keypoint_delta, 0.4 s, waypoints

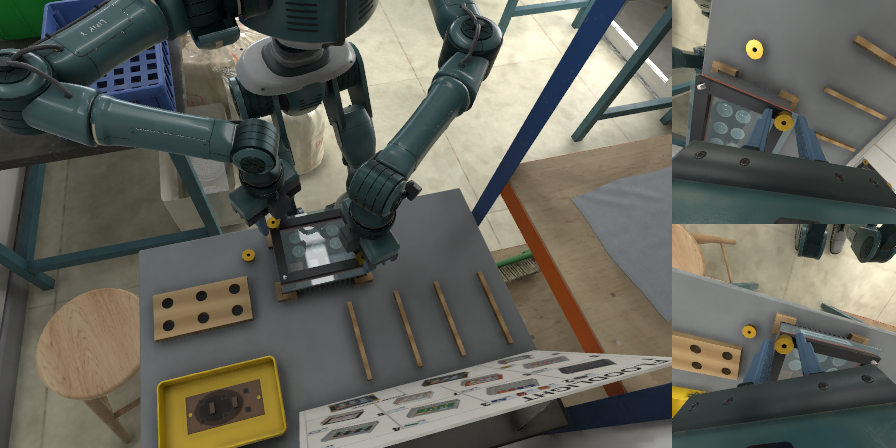R -100 660 386, 1 100 0, 73 0 68, 33. L 66 661 318, 0 100 0, 43 0 -90, 33. Base. Camera 738, 2 86 50, 100 -3 0

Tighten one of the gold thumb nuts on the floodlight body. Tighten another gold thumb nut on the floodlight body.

R500501501520499528479499471 L499500500480500528521500472 B500500500
